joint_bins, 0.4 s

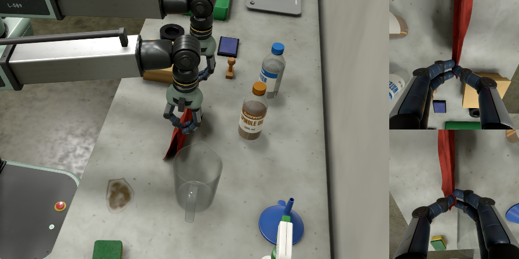R joints -8 99 265 0 -99 9, 723 -82 131, 1 0 -100, 100 -2 1, 0, tips 0 -7 144, 12 7 145, -12 6 145. L joints -4 99 267 0 -99 2, 728 128 130, 0 0 -100, -100 2 0, 0, tips 0 7 143, 12 -7 145, -12 -7 144. Torso joints 653. Camera 824 -842 991, -6 66 -75, 99 16 6

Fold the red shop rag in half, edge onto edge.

127 124 117 128 132 129 0 128 128 128 128 128 128 128 128 128 128 124 117 128 132 128 1 128 128 128 128 128 128 128 128 128 128
